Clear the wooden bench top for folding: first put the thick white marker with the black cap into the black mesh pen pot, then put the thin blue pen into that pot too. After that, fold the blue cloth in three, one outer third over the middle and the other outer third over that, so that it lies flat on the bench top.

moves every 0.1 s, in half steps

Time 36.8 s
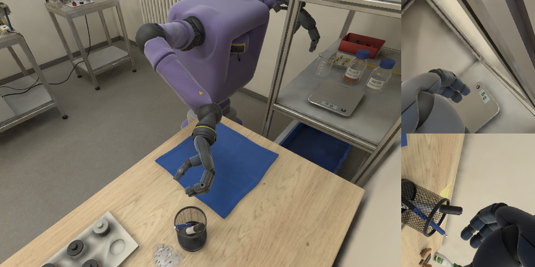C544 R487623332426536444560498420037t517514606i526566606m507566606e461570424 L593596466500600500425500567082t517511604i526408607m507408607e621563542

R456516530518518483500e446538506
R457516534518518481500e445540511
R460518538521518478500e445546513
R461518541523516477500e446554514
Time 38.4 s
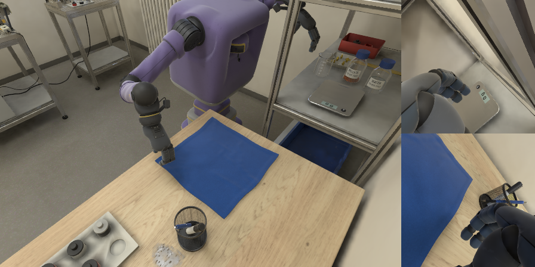C544 R464641371476597497561513422037t517514606i526566606m507566606e428626447 L593596465500600500425500567082t517511604i526408607m507408607e621563542

R489510544508488475500e510554528
R490510542506488478500e511548526
R491508537504488482500e512542522
R492508533502490485500e511536520
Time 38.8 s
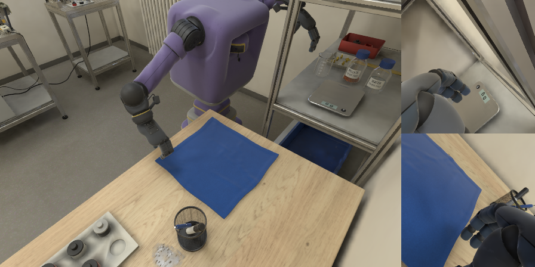C544 R462643379492600499569505428037t517514606i526566606m507566606e430637453 L593596466500600500425500567082t517511604i526408607m507408607e621563542

R495506528502492485500e510528516
R495504522501494489500e509522512
R496502518500496492500e508516508
R499500513501498496500e505510505
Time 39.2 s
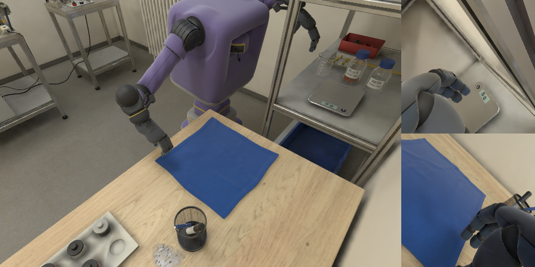C544 R462645383500600500572500431037t517514606i526566606m507566606e432642456 L593596466500600500425500567082t517511604i526408607m507408607e621563542

hold
hold
R499496502
hold
hold
R499498502
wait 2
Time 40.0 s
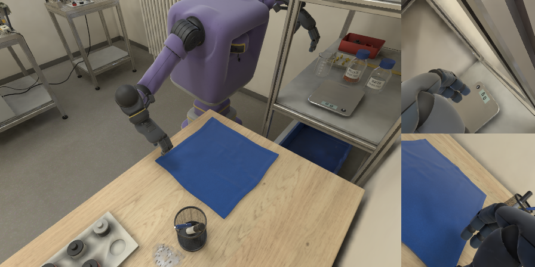C544 R461645383500600500572500431037t517514606i526566606m507566606e433643456 L593596465500600500425500567082t517511604i526408607m507408607e621563542

hold
R502508499
R503528497
R505546495499500498500
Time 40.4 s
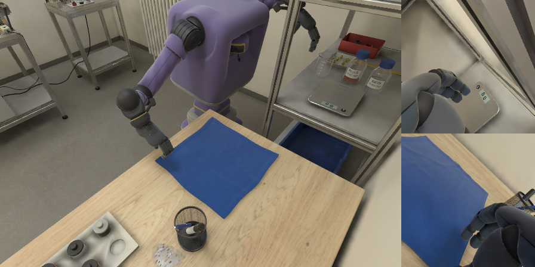C544 R462649382500600500572500431037t517514606i526566606m507566606e433644457 L593596466500600500425500567082t517511604i526408607m507408607e621563542

R505556495
R503550497
R502538501
R501522502498500501500
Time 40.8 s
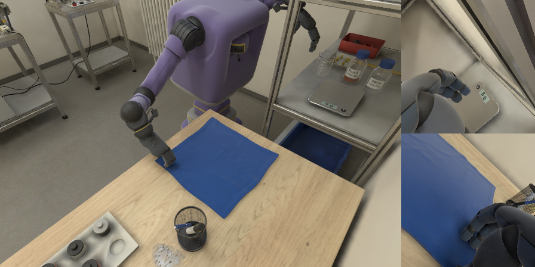C544 R463659381501600500572499431037t517514606i526566606m507566606e435648460 L593596466500600500425500567082t517511604i526408607m507408607e621563542

R501512502
hold
R499510504i500501501m500501501
hold
Ri500502501m500502501
Rt501502500i500500501m500500501
R499508504t500506500i500496501m500496501
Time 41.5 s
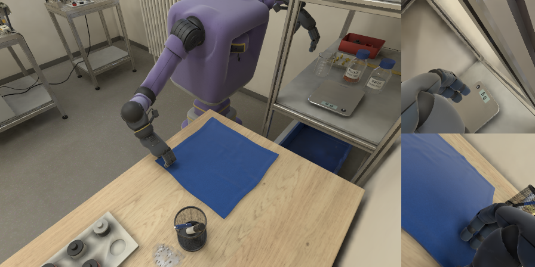C544 R463659381501600498572498431036t517514606i526565606m507565606e435648461 L593596466500600500425500567082t517511604i526408607m507408607e621563541

R499506504
Ri500495500m500495500
R497506505t500504500i500495500m500495500
R497504505t500504500i500494500m500494500
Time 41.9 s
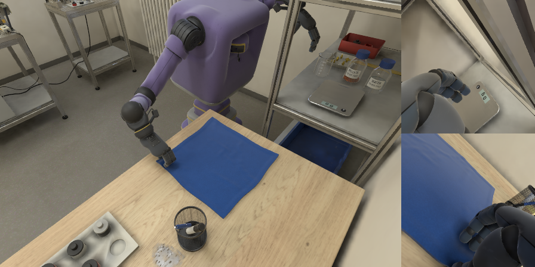C544 R463659380501600498572498431026t517519606i526561607m507561607e435648460 L593596466500600500425500567082t517511604i526408607m507408607e621563542

Rt500504500
Rt500504500i500495500m500495500
Rt500504500i500495500m500495500
Rt500504500i500495500m500495500
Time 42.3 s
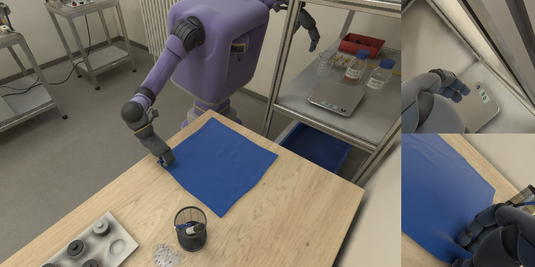C544 R463659380501600499572498431017t517524606i526556607m507556607e435648460 L593596466500600500425500567082t517511604i526408607m507408607e621563542

Rt500504500i500495500m500495500
Rt500505500i500495500m500495500
Rt500505500i500495500m500495500
Rt500505500i500495500m500495500
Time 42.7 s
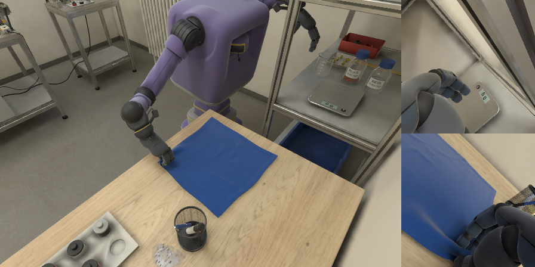C544 R463659380501600499572499431007t517528606i526550606m507550606e435648460 L593596466500600500425500567082t517511604i526408607m507408607e621563542

Rt500506500i500495500m500495500
Rt500506499i500495500m500495500
R497504505t500503499i500499500m500495500
Rm500494500
R497504505m500493499
hold
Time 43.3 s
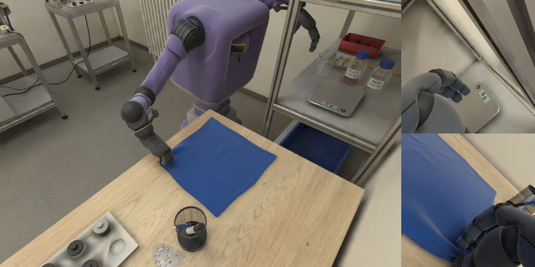C544 R463659380501600499572499431004t517527606i526547607m507547607e435648460 L593596466500600500425500567082t517511604i526408607m507408607e621563542

Ri500501499
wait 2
Rt501510497i500494497m500496498
Rt502520493i500488494m500493497
Rt503529488i500482490m500489495
Rt504529487i500482489
Ri500483490
hold
Ri500483490
hold
Rm500490495
Re490492503
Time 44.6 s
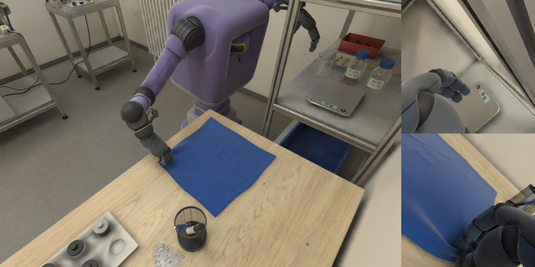C544 R463659381501600499572499431000t515530606i526545606m507545606e435648460 L593596466500600500425500567082t517511604i526408607m507408607e621563542

Re473478507
R497504505e463468508
Re463464508
R495502505e465464507
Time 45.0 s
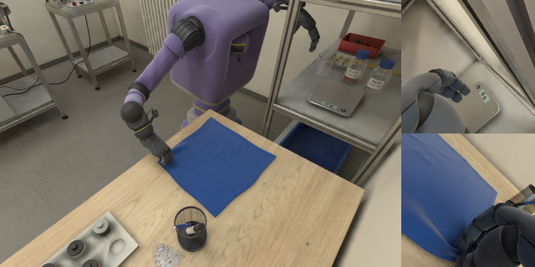C544 R463659381500600499573499431000t515530606i526545606m507545606e428642462 L593596466500600500425500567082t517511604i526408607m507408607e621563542

Re466462505
Re468460504
Re470456504
Re478464502
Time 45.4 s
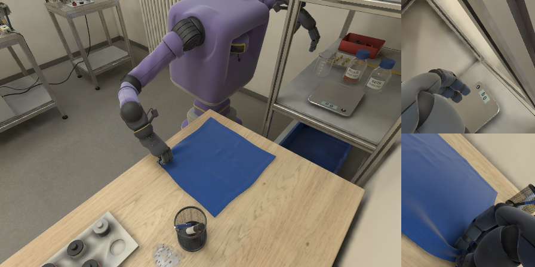C544 R463659381501600499573499431000t515530606i526545606m507545606e421633463 L593596466500600500425500567082t517511604i526408607m507408607e621563542

hold
R497502503
hold
hold
hold
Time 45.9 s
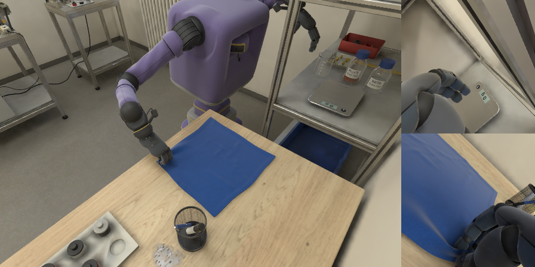C544 R463659381501600499573499431000t515530606i526545606m507545606e420631463 L593596466500600500425500567082t517511604i526408607m507408607e621563542

R502492499501502502500
R508478492503504505500
R523458477507506511500
R536446464510506514500
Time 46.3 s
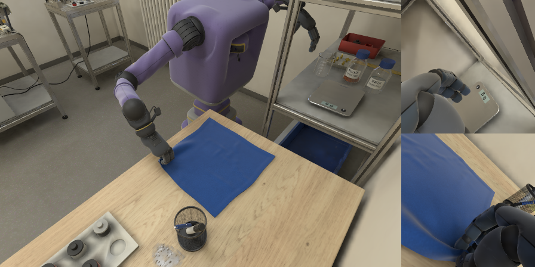C544 R466654377495600503570506429000t515530606i526545606m507545606e421627458 L593596465500600500425500567082t517511604i526408607m507408607e621563542

R549452450513506519500t505528487
R555468442518508520500e542394402
R553484444516508521500
R547496450513508519500
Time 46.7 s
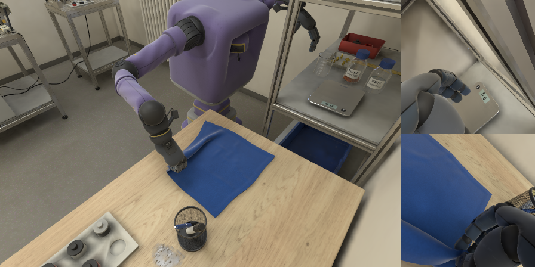C544 R477649365481597517564525428000t515530606i526544606m507544606e429607439 L593596465500600500425500567082t517511604i526408607m507408607e621563542

R540506454511508518500i500483490
R534516456511508518500e598402434
R531524463510506514500
R530528471507504511500
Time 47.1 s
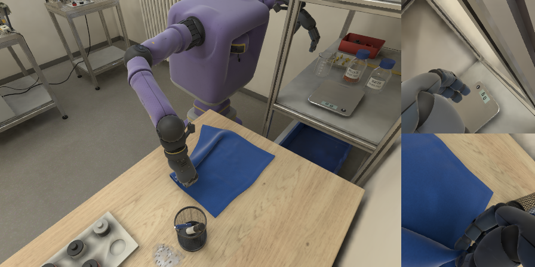C544 R485654356471592527557539428000t515530606i526544606m507544606e448587425 L593596465500600500425500567082t517511604i526408607m507408607e621563542

R522522480504502507500
R512514491
R506506498501500502500t505529487
R502500501
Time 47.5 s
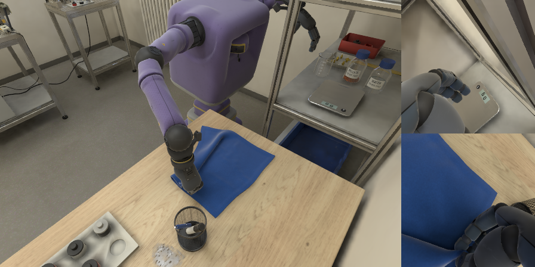C544 R488658353469591529555542428000t515529606i526544606m507544606e457587421 L593596466500600500425500567082t517511604i526408607m507408607e621563542

hold
hold
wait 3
R500496506
hold
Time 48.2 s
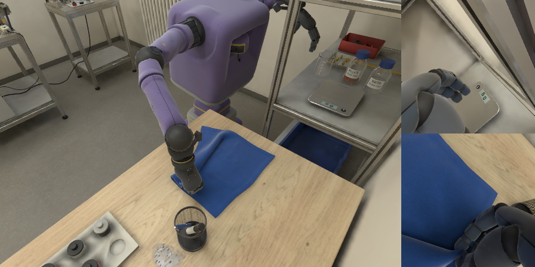C544 R488658353469591529555542428000t515529606i526544606m507544606e458587421 L593596465500600500425500567082t517511604i526408607m507408607e621563542

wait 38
Rt504524490i500488493m500494497
Rt502508497i500502498m500507500
Rt501489500i500517501m500514501
Rt501484500i500520501m500518501
Rt501481500i500520500m500516500
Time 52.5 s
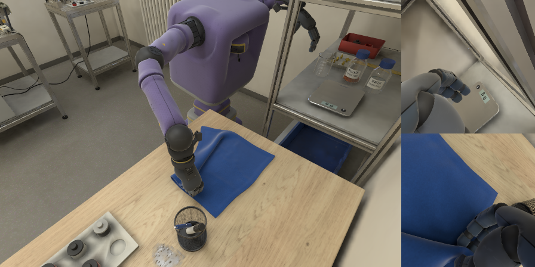C544 R488658354469591529555542428018t516523606i526556607m507556607e457587421 L593596465500600500425500567082t517511604i526408607m507408607e621563542

Rt501490500i500511500m500511500
Ri500508500
Ri500506500m500505500
R499498502t500501500
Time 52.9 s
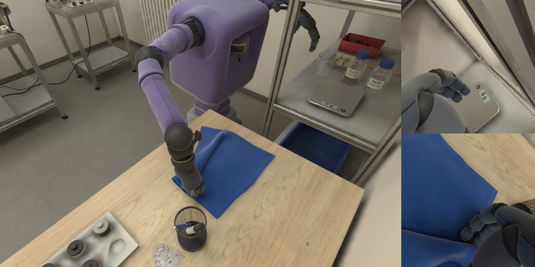C544 R488657354469591529555542428037t517513606i526565606m507565606e457586421 L593596466500600500425500567082t517511604i526408607m507408607e621563542

Rm500504501
Ri500504501
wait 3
R499494504
R501486502
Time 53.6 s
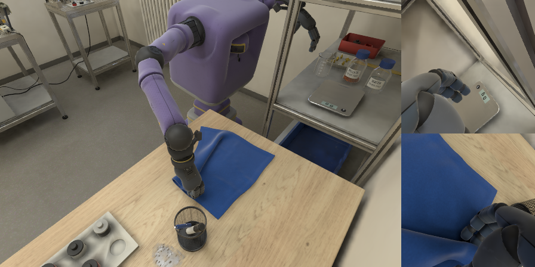C544 R488657353469591529555542428038t517514606i526567606m507567606e457586421 L593596466500600500425500567082t517511604i526408607m507408607e621563542

R503470505i500503501m500501501
R507454511499498498500m500499500
R509452533498492494500i500498500m500497500
R512458561497484490500
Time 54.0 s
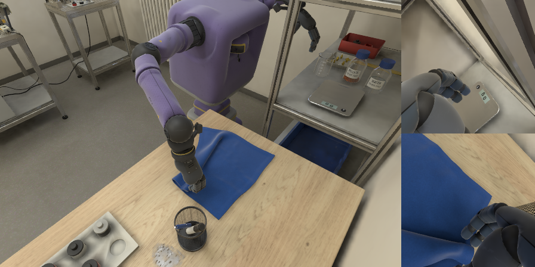C544 R489649356470591527558540429039t517514606i526569607m507569607e453584423 L593596465500600500425500567082t517511604i526408607m507408607e621563542

R516468585496478485500i500498499
R521476602495472483500
R526480611493470481500
R526482613493470481500e444616552
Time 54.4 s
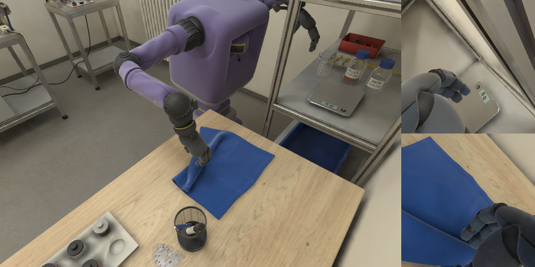C544 R493644375477596517575529440037t517514606i526567607m507567607e433600434 L593596466500600500425500567082t517511604i526408607m507408607e621563542

R522488612493470481500e462598552
R518496613493472483500
R517504611495472483500
R519510611495472483500
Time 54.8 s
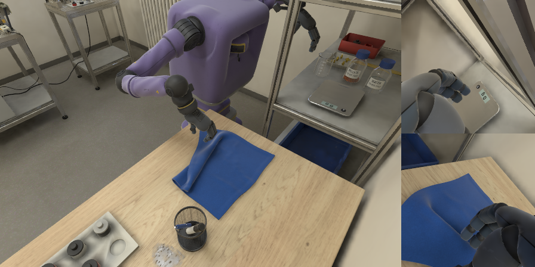C544 R497644398487599507589515456037t517514606i526567607m507567607e426621446 L593596466500600500425500567082t517511604i526408607m507408607e621563542

R517516603495472483500
R514518590496474485500
R510518568496478486500
R507512544497486490500
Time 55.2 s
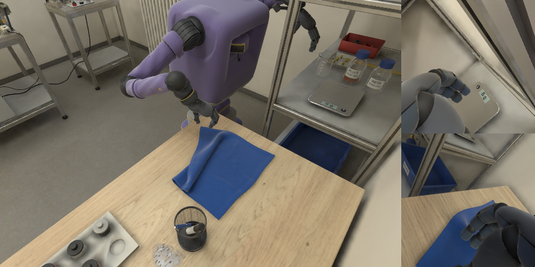C544 R501648417497600501596503473037t517514606i526567607m507567607e424633459 L593596466500600500425500567082t517511604i526408607m507408607e621563542

R504506524498492494500
R501502510
hold
hold
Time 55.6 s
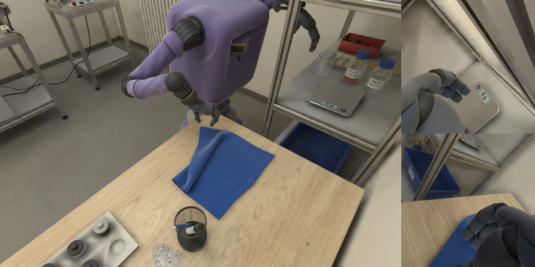C544 R501649419500600500597500477037t517514606i526567607m507567607e423635462 L593596465500600500425500567082t517511604i526408607m507408607e621563542

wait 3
R501498502
R502498499
hold
hold
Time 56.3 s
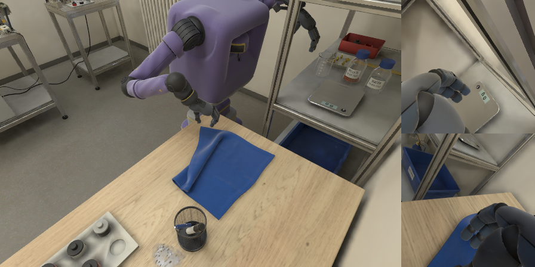C544 R502649419500600500597500477037t517514606i526567607m507567607e423635461 L593596465500600500425500567082t517511604i526408607m507408607e621563542

R499498504
R497512505
R497536503
R496548501
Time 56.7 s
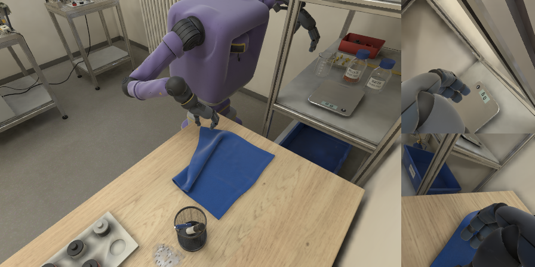C544 R501655419500600500597500477037t517514606i526567607m507567607e423636463 L593596466500600500425500567082t517511604i526408607m507408607e621563542

R497542503
R497530503
R499514502
R499506502
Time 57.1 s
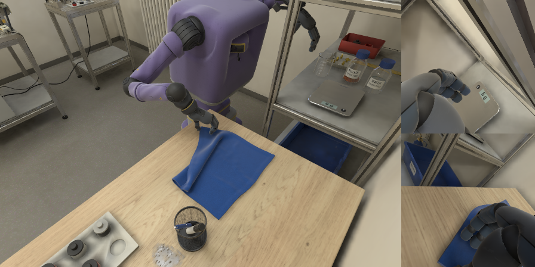C544 R501660419501600500597499477037t517514606i526566606m507566606e423639466 L593596466500600500425500567082t517511604i526408607m507408607e621563542

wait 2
Rt500501500i500500501m500500501
Rt500505500i500496501m500496501
hold
R497504503i500495500m500495500
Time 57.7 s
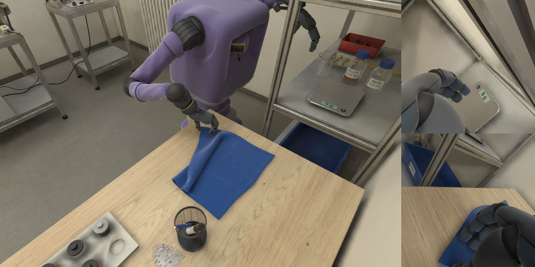C544 R501660419501600500597499477031t517518606i526564607m507564607e423639466 L593596466500600500425500567082t517511604i526408607m507408607e621563542

R497502503t500504500i500494500m500494500
Rt500504500
Rt499504500i500495500m500495500
Rt499504500i500495500m500495500
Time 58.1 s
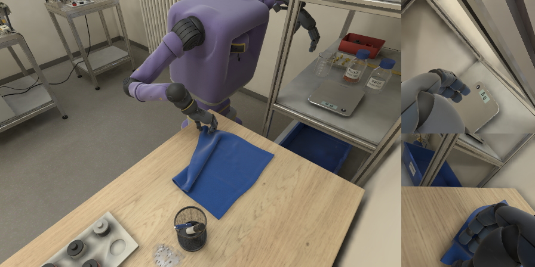C544 R501660419501600500597499477022t517522606i526559607m507559607e423639466 L593596466500600500425500567082t517511604i526408607m507408607e621563542

Rt500504500i500495500m500495500
Rt500504500i500495500m500495500
Rt500505500i500495500m500495500
Rt500505500i500495500m500495500
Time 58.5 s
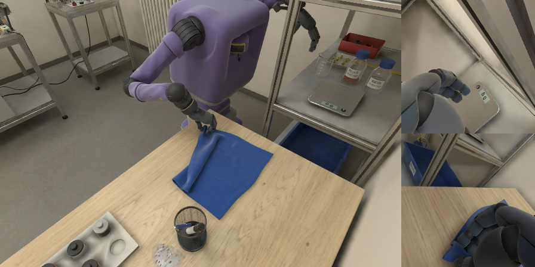C544 R501660419501600500597499477011t517526606i526553606m507553606e423639466 L593596466500600500425500567082t517511604i526408607m507408607e621563542

Rt500505500i500495500m500495500
Rt500505500i500495500m500495500
Rt500506499i500495500m500495500
R497504505t500506499i500495500m500495500
Rt500507499i500495500m500495500
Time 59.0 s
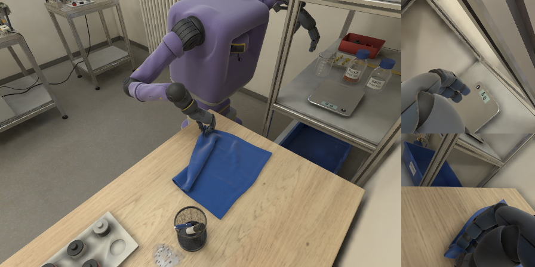C544 R501659419501600500597499477003t517530606i526548607m507548607e423639466 L593596466500600500425500567082t517511604i526408607m507408607e621563542

R497502503t500503499i500498499m500499499
Rt501515495i500491496m500495498
Rt503525490i500484492m500490496
Rt504530486i500481489m500488495
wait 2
R504490501501502502500
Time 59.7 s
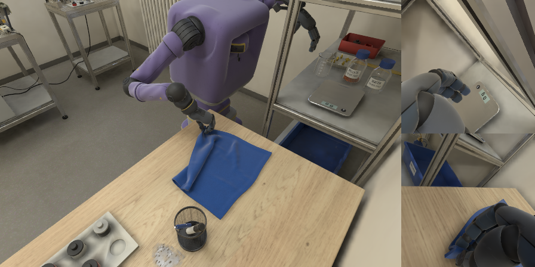C544 R501659419501600500597499477000t516532606i526547607m507547607e423638466 L593596466500600500425500567082t517511604i526408607m507408607e621563542

R510478497502504506500
R523464492505510509500
R536452488506516513500
R549454483509520516500
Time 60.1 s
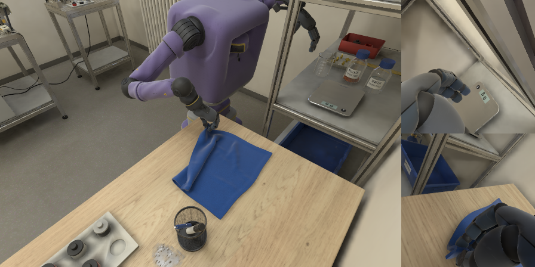C544 R505653417494600503595506470000t516532606i526547607m507547607e425633456 L593596465500600500425500567082t517511604i526408607m507408607e621563542

R554464479509522518500
R549476481509522516500
R541488485508520514500i500482489e527386431
R536494488506516513500e530366442
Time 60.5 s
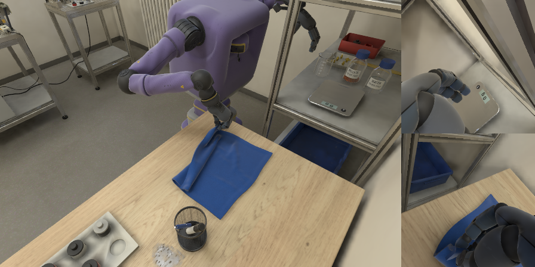C544 R516648413483598512588521456000t516532606i526547607m507547607e432612437 L593596465500600500425500567082t517511604i526408607m507408607e621563542

R528496488505514511500e537344453
R519498487504514507500e544346472
R518504491504512507500
R521502492502510508500
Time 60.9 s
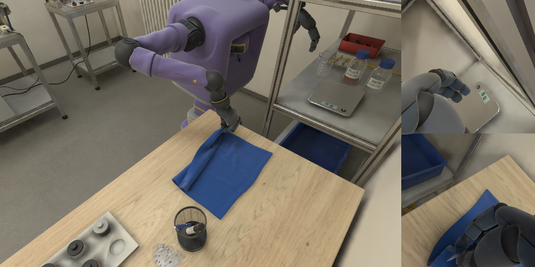C544 R521649410477596518581529449000t515532606i526547607m507547607e441582430 L593596466500600500425500567082t517511604i526408607m507408607e621564542

R523504492504510507500
R530510488505514509500
R536520486505518511500
R534528489505516511500
